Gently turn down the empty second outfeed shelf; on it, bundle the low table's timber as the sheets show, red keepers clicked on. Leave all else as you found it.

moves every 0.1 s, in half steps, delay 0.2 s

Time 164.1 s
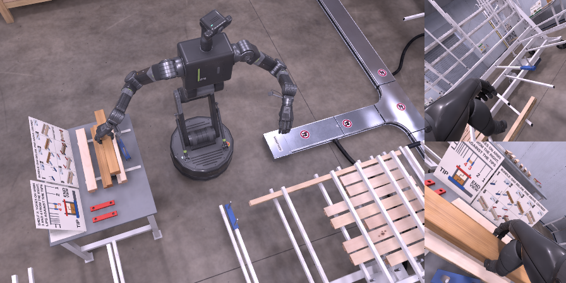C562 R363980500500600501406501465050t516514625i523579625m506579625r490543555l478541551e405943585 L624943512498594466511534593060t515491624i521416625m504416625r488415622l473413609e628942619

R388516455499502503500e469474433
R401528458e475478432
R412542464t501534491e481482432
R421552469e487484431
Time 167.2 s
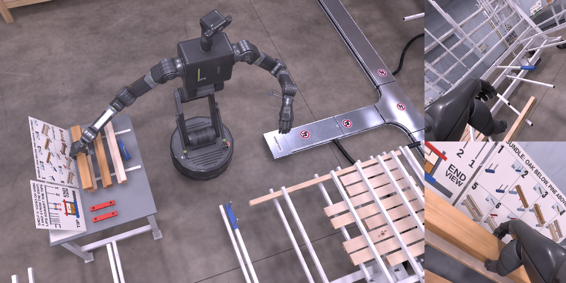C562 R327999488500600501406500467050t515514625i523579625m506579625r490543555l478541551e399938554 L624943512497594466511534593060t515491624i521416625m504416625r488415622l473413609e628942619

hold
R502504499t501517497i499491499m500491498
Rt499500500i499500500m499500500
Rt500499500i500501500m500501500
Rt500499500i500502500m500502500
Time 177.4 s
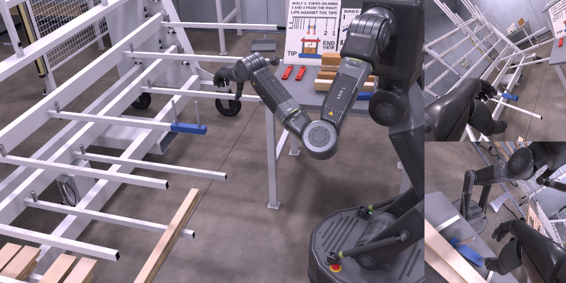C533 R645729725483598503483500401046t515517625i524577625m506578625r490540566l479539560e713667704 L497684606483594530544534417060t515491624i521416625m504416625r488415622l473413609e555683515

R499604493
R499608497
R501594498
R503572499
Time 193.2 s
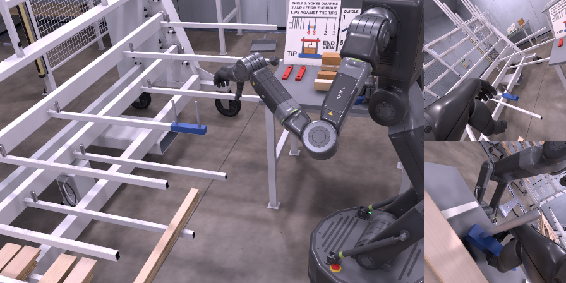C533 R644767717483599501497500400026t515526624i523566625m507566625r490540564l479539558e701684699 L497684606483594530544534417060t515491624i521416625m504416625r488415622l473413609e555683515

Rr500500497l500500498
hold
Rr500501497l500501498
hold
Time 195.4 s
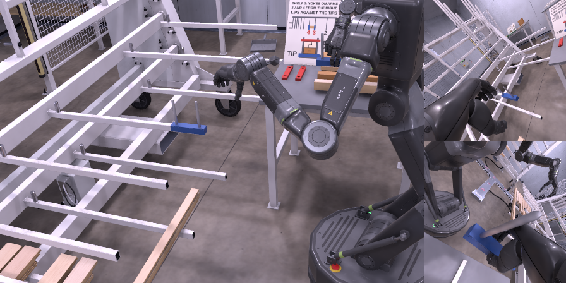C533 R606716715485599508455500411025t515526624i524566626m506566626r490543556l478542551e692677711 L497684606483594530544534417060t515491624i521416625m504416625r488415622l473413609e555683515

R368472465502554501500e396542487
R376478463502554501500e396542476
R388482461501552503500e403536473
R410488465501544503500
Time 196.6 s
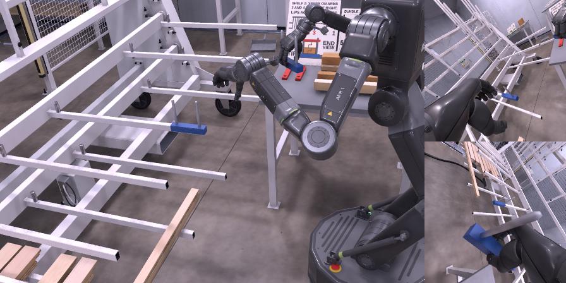C533 R559709703493599515409500459025t515526624i524566626m506566626r490543556l478542551e654691706 L497685606483594530544534417060t515491624i521416625m504416625r488415622l473413609e555683515

hold
hold
R506494501
hold
hold
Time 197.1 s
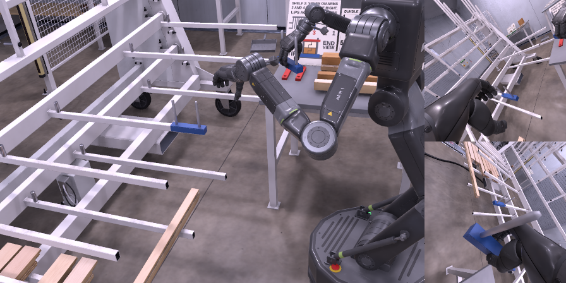C533 R559709703493599515409500458025t516526624i524566626m506566626r490543556l478542551e654691706 L496685606483594530544534417060t515491624i521416625m504416625r488415622l473413609e555683515

hold
hold
B504503505
R502496501 B510508514
B518515526
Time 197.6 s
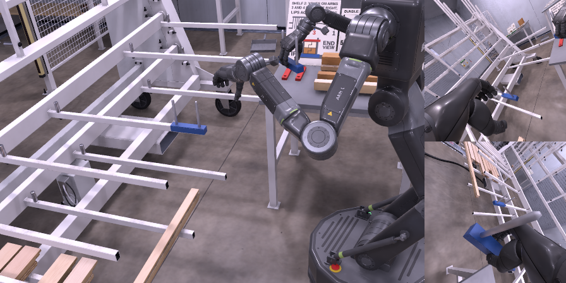C533 R560709703493599515409500458025t516526624i524566626m506566626r490543556l478542551e655691706 L497685606483594530544534417060t515491624i521416625m504416625r488415622l473413609e555683515

R494498499501500498500 B525522536
B532528546
B537534554
B542538561
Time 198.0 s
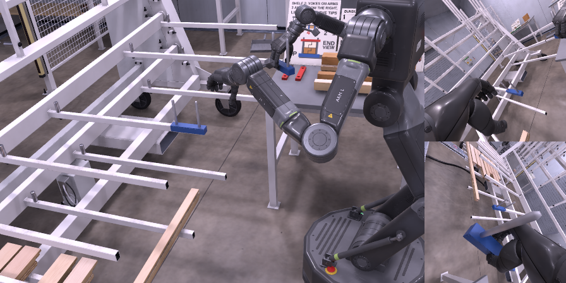C533 R546708698491599515412499452025t516526624i524566626m506566626r490543556l478542551e639691707 L489684596480594528549534420060t515491624i521416625m504416625r488415622l473413609e553683510

B546542567
B549546573
B551548576
B551548577
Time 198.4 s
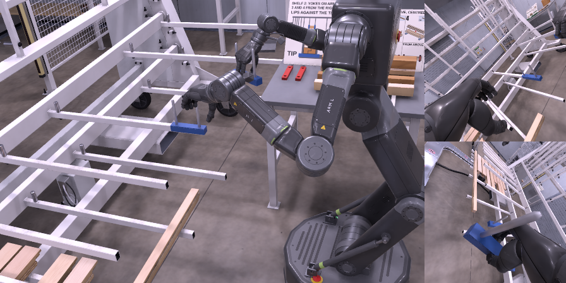C533 R508709678489599513422500438025t516526624i524566626m506566626r490543556l478542551e599691703 L470684569476594524563534430060t515491624i521416625m504416625r488415622l473413609e548683494

B552549578
B551548576
B550546573
B547543569
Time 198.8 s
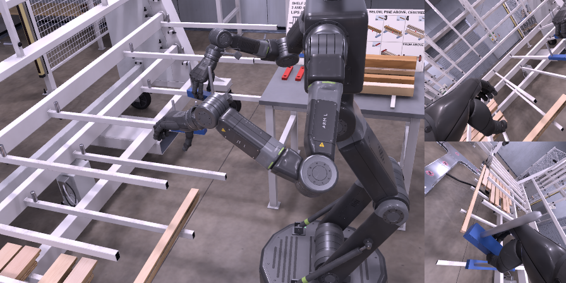C533 R465709644487599511438500422025t516526624i524566626m506566626r490543556l478542551e548691689 L452685528471594519577534446060t515491624i521416625m504416625r488415622l473413609e546683474

B543539563
B538535556
B532529548
B527524539
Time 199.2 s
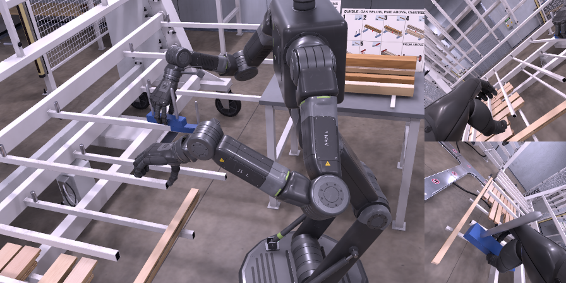C533 R431709600485599508456501410025t516526624i524566626m506566626r490543556l478542551e499691661 L445685485468594512587534464060t515491624i521416625m504416625r488415622l473413609e549683451

B520517529
R502494505 B513511518
hold
hold
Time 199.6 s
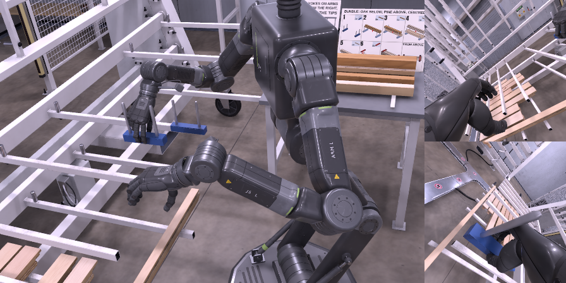C533 R420709579484599506466501406025t516526624i524566626m506566626r490543556l478542551e485691649 L445685466467594509590534473060t515491624i521416625m504416625r488415622l473413609e551683444

hold
hold
hold
hold
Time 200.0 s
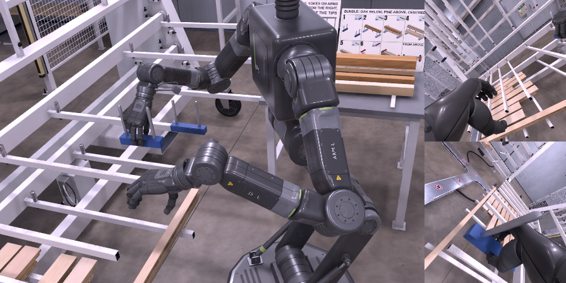C533 R419708577484599506467500406025t516526624i524566626m506566626r490543556l478542551e483691647 L446684464467594508590534474060t515491624i521416625m504416625r488415622l473413609e551683443

Rt502531488m499484493
hold
hold
R502534505
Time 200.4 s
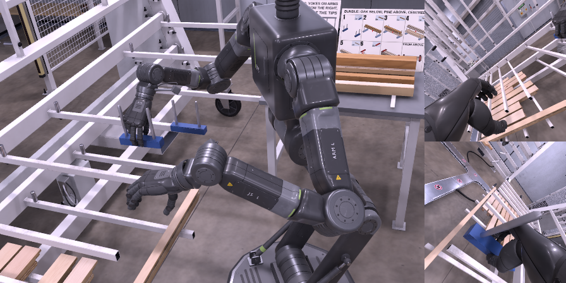C533 R419709577484599506467500406025t516526624i524566626m506566626r490543556l478542551e483691647 L445685464467594508590534474060t515491624i521416625m504416625r488415622l473413609e551683443

R501574507501500503500
R503602508
R502600510500500504500
R500598509
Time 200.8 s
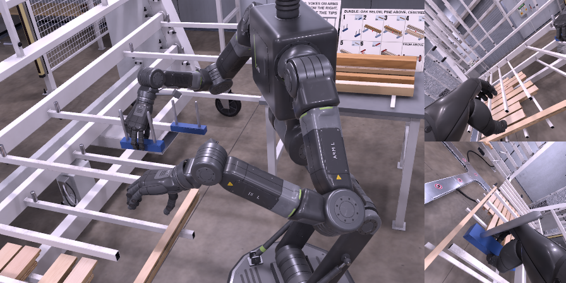C533 R419718578484598506467501406025t515526624i524566626m506566626r490543556l478542551e487694648 L445685464467594508590534474060t515491624i521416625m504416625r488415622l473413609e551683443

R498596508500500504500
R498580504
R501564503
R500536500
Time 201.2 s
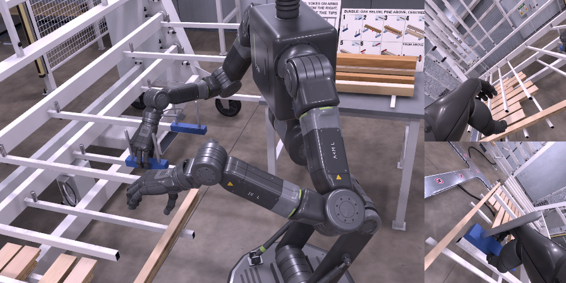C533 R419736579482598506467500406025t515526624i524566626m506566626r490543556l478542551e492697647 L445685464467594508590534474060t515491624i521416625m504416625r488415622l473413609e551683443

R502514501
hold
R502496501
hold
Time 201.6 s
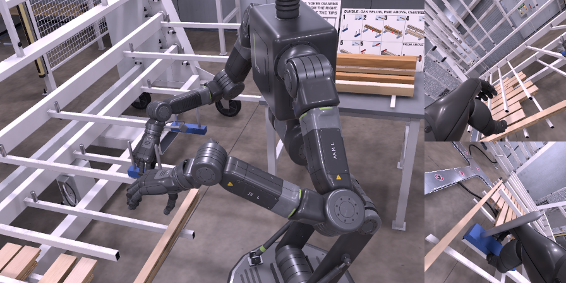C533 R418745579481598507467500406025t515526624i524566626m506566626r490543556l478542551e495698646 L445685464467594508590534474060t515491624i521416625m504416625r488415622l473413609e551683443

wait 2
R502506501498502499500
R502516501498504499500
R503524503
R500524504
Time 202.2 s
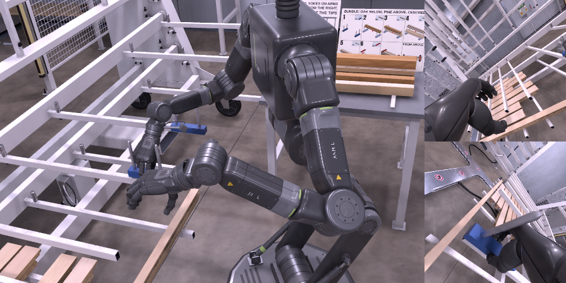C533 R419746579481598506466499406025t515526624i524566626m506566626r490543556l478542551e495699646 L445685464467594508590534474060t515491624i521416625m504416625r488415622l473413609e551683443

R499524502
R497522503
R494516504
R490508507
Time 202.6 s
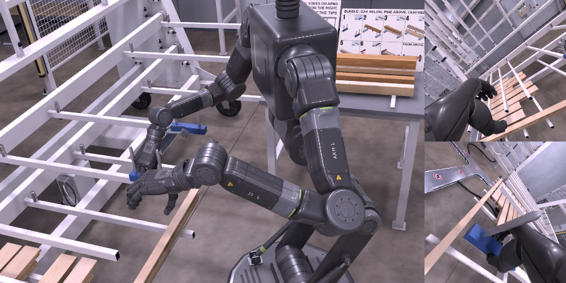C533 R418751579482598506465499406025t515526624i524566626m506566626r490543556l478542551e496699645 L445685464467594508590534474060t515491624i521416625m504416625r488415622l473413609e551683443

R488504508
R488502508
R491502505
hold
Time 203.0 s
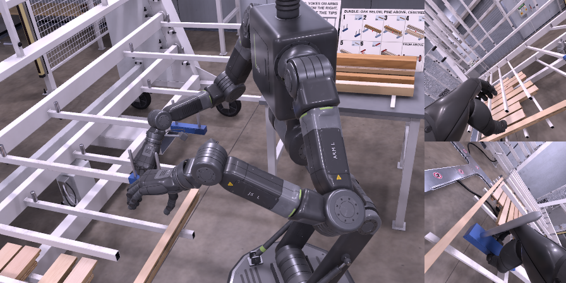C533 R417754580482598506465499406025t515526624i524566625m506566625r490543556l478542551e494699644 L445685464467594508590534474060t515491624i521416625m504416625r488415622l473413609e551683443

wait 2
R493504506t501516496i498491498m500492497
Rt500501500i500500501m500499500
Rt500499500i500501500m500501500
Rt499499500i500502500m500502500
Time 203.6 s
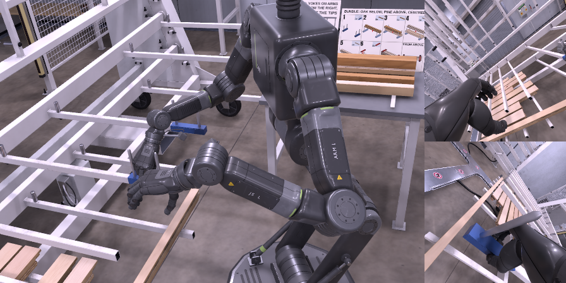C533 R416754580482598506465499406026t516525624i524566625m506566625r490543556l478542551e494699644 L446685464467594508590534474060t515491624i521416625m504416625r488415622l473413609e551683443

Rt499499499i500502499m500502499
Rt499498500i500502500m500502500
Rt500493500i500507500m500507500r500498504l501498502
Rt500493500i500508500m500509500r500499503l500499503
